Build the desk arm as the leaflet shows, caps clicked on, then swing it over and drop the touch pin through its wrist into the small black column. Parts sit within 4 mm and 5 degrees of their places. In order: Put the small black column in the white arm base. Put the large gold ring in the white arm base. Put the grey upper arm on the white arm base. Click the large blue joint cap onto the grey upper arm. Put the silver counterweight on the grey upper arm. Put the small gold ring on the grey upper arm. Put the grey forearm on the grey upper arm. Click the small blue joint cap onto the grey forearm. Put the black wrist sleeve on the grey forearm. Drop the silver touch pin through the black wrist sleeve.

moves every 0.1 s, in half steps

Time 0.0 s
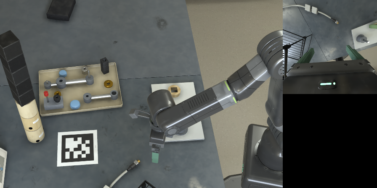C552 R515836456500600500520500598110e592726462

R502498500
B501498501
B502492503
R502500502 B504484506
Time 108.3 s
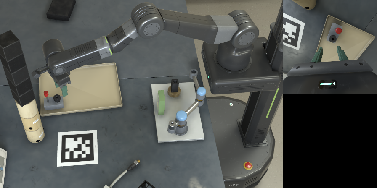C552 R416877546501600500441500581048e504790559

R469520503
R487512501
R498504500
hold
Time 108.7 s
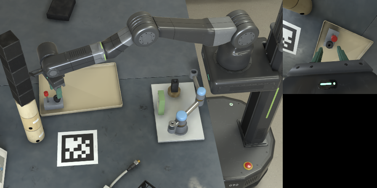C552 R412881546500600500441500581048e501799559

hold
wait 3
R504496501
hold
hold
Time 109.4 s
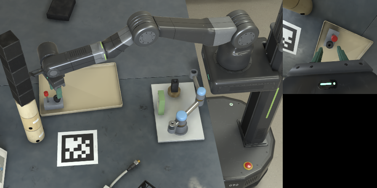C552 R412880546500600500441500581048e501798559

hold
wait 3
R502514500
R500530498
R500538498
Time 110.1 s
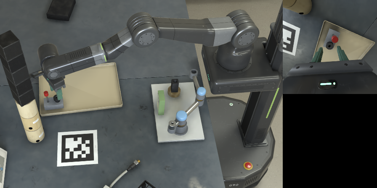C552 R412884546500600500441500581048e501800559

R500536500
R502524502
R502512500
hold
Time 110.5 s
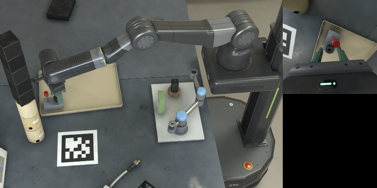C552 R412889546500600500441500581048e500803558

hold
R502498502500500500460
R502498502500500500460
R502498502500500500460
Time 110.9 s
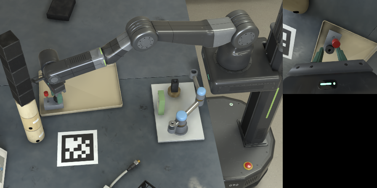C552 R412890546500600500441500581032e500804558

R504498501500500500460
R504498501500500500490
R502498500500500500490
R502498500500500500490
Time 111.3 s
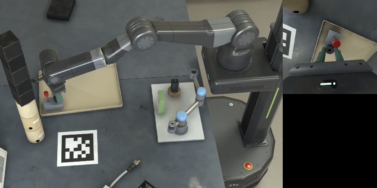C552 R412890546500600500441500581029e500804558

hold
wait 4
R502480502
R502460502
R503444503
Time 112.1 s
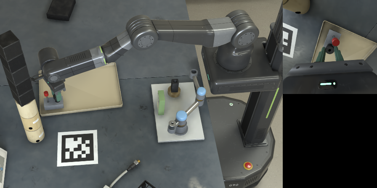C552 R412887546500600500441500581029e500802558

R508440502
R528442504
R550446507
R577452513
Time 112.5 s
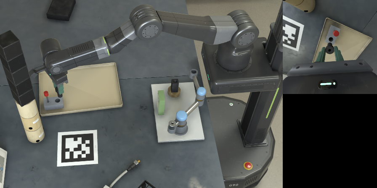C552 R415876546500600500441500581029e505787559

R595458515
R605464517500502498500
R607468518500506498500
R607474518
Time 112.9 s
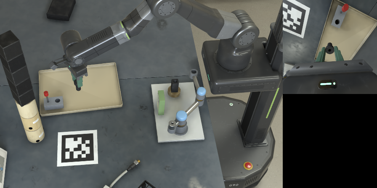C552 R435867549500600500442500581029e519763562

R607476516500504500500
R607478516500504498500
R609478518500504498500
R607478518
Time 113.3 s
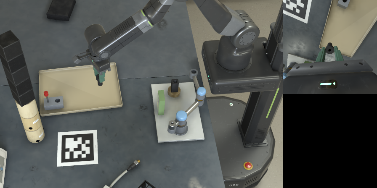C552 R460862553500600500445500583029e533747565

R607478516500504500500
R607478516
R609478518500504498500
R607478518
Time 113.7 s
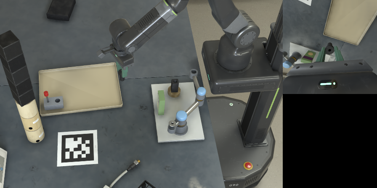C552 R483858556500600500447500585029e549735569

R607480516498502498500
R607480516498504500500
R609478516500504500500
R609478518
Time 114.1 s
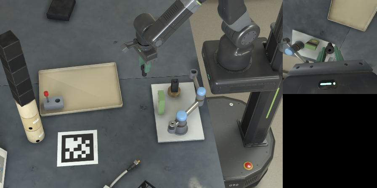C552 R506854560500600500449500586029e567726574

R607480518500504498500
R607482518
R607482516500506498500
R607486516
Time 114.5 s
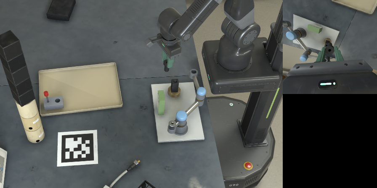C552 R529850563500600500451500587029e586721583

R603492515
R585500513
R563506510
R536510506
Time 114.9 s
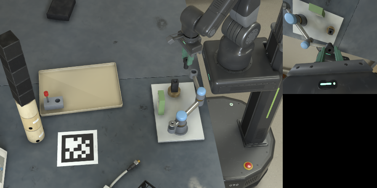C552 R546849566500600500452500588029e600720592

R516510502
R504508499
hold
hold
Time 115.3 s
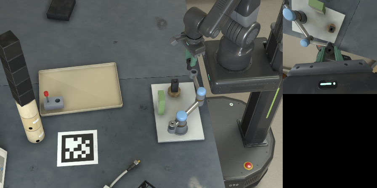C552 R549851566501600500452500588029e600720592

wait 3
R498500500
hold
R498502502
hold
R500500500
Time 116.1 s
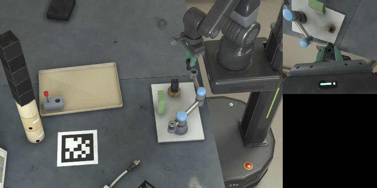C552 R549851566501600500452500588029e599720592

hold
hold
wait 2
R511504505
R525510510
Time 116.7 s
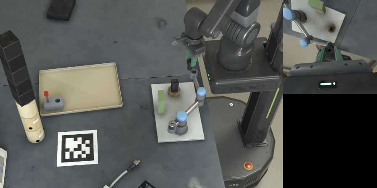C552 R551852566501600500452500588029e600720592

R528514510500500502500
R525518508
R516520503
R506520501
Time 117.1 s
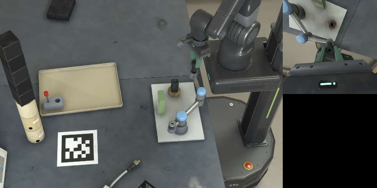C552 R555856568500600500452500588029e600720592

R502520500
R500522502
R500528500
R500532500
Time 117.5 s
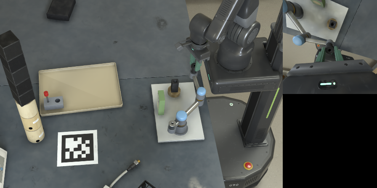C552 R555861568500600500452500588029e595720586

R500534500
R500532502
R498524500
R500514500
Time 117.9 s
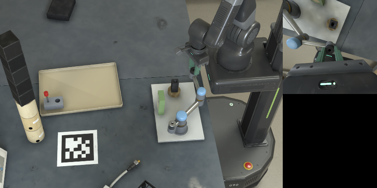C552 R555867568500600500452500588029e586722578

hold
hold
hold
R487498501
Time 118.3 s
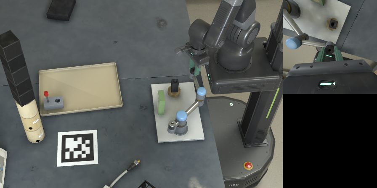C552 R555867568500600500452500588029e586722577

R473496500
R466498498
R462498496
R461498493
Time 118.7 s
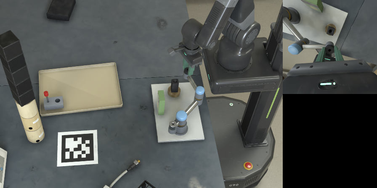C552 R548867567500600500452500588029e582722576

R461500491
R463500490
R464500488
R468500489
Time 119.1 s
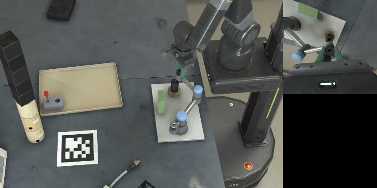C552 R540867565500600500452500588029e577724574

R472502490
R481502492
R489500495
hold
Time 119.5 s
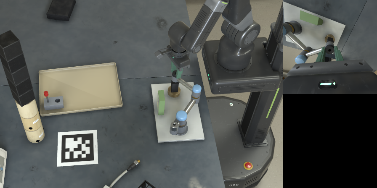C552 R536867563500600500452500588029e574725572

hold
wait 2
R500500500500502500517
hold
hold
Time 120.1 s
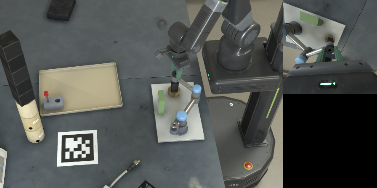C552 R536867563500600500453501588029e574725572

hold
hold
R502500502
hold
hold
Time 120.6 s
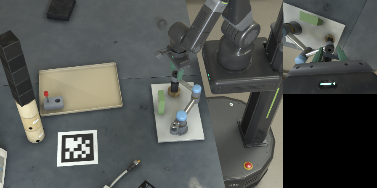C552 R536867563500600500453500588046e574725572

hold
R498482500
R492466498500500500490
R472460498
R448466495
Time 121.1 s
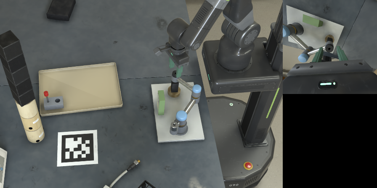C552 R535863563500600500453500588046e578723576

R419476488
R399486486500500502500
R388494485499500506500
R387500485496500507500
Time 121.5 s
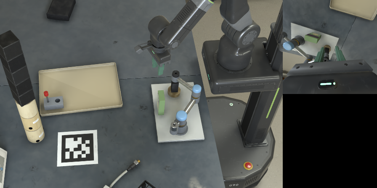C552 R513858560499600499453500588036e569726574

R387502483496500507500
R387506483
R388506485499500506500
R388508485497500505500
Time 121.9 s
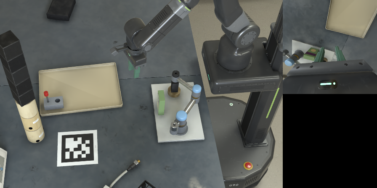C552 R489859556495600497453500588036e554733570

R389506484497500505500
R389506484499500506500
R391506484499500506500
R390506486497500505500
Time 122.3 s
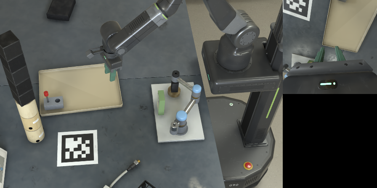C552 R468861553493600496453500588036e539742567

R388506485
R388506485499500506500
R388506485499500506500
R389506484497500505500
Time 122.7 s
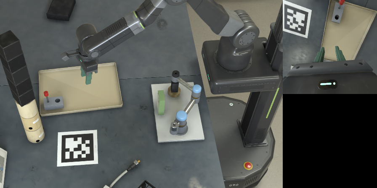C552 R441863550490599494453500588036e525755564

R389508484496500507500
R390510486496500507500
R390512486497500505500
R395516485497500505500
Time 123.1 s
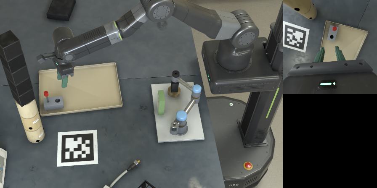C552 R417865546487599492453500588036e511774562

R413522487
R435522490
R462518496
R484514498
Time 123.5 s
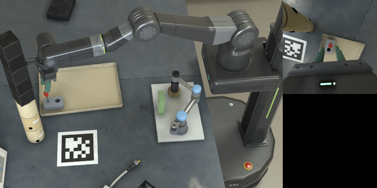C552 R402870544485599492453500588036e502795561

hold
R502500500
hold
hold
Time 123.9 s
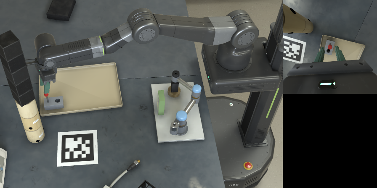C552 R401871544485598491453500588036e501796561

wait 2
R504496501
hold
R503496503
R503498503
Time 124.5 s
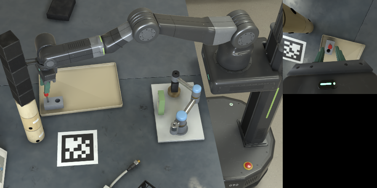C552 R402871544485598491453500588036e501796561

hold
hold
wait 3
R502514500
R500532500
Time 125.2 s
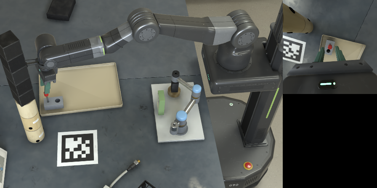C552 R402873544485598491453500588036e501796561

R502542500
R502538500
R502526500
R502512500
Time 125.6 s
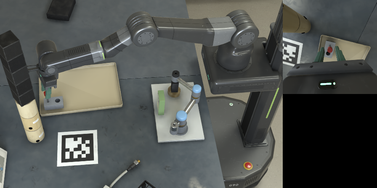C552 R401880544485598491453500588036e500800560

R502504500
hold
R502498502500500500464
hold
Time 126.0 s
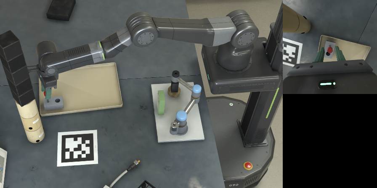C552 R401880544485598492453500588036e500800560

hold
hold
hold
hold
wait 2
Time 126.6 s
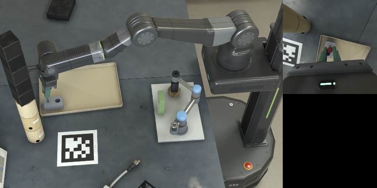C552 R401880544485598492453500588017e500800560

hold
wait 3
R504480501
R504458501
R504440501
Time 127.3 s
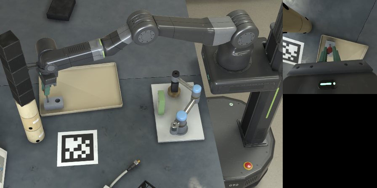C552 R402875544485598491453500588017e501798560

R510434502
R532434505
R557436509
R583444512
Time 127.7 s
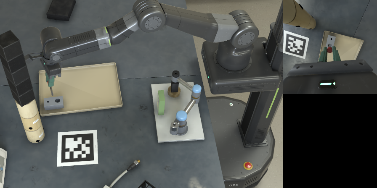C552 R410862545484598491453500588017e506783562

R599452516
R607460516
R609466516
R611472516
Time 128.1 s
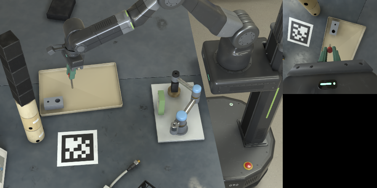C552 R432854548484598491453500588017e522758565

R613474517
R613476517
R611476516
R612476515
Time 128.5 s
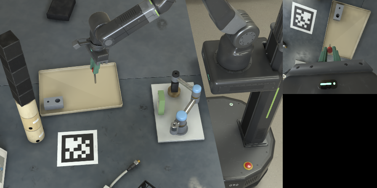C552 R456849551484598491453500588017e539741568

R612476515
R611476516
R611476516
R611476516
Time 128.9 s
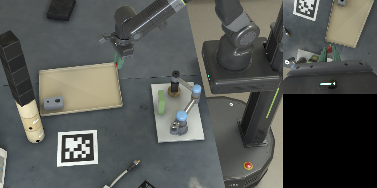C552 R479844555484598491453500588017e558730573

R611476516
R611476516
R611476516
R611478516
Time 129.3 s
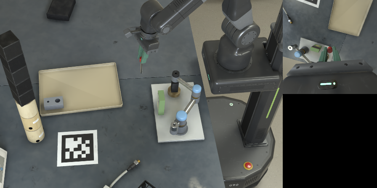C552 R503840558484598492453500588017e578723580

R611480516
R611484516
R607488516
R592498512
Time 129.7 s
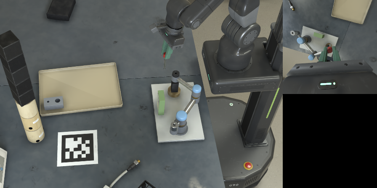C552 R526837561484598492453500588017e599720591

R570506509
R540510505
R518510502
hold
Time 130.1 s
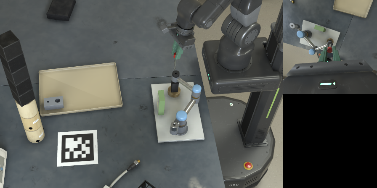C552 R534839562485598492453500588017e606720596

hold
hold
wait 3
R496502499
hold
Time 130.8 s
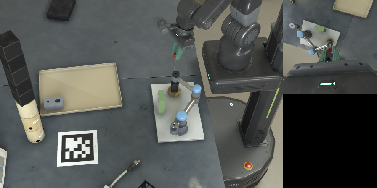C552 R533839562485598492453500588017e605720596

hold
hold
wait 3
R510508502
R517516506
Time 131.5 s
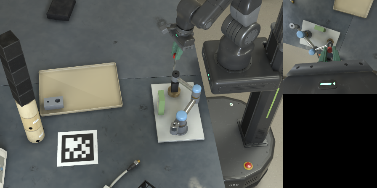C552 R534840562485598492453500588017e605720596

R515520505
R507520504
R502520502
R500522502
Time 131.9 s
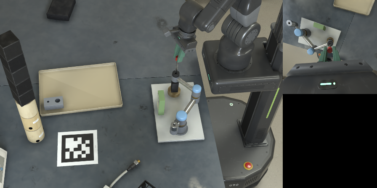C552 R536844563485598491453500588017e603720595

R500526500
R500528500
R502532500
R502536500
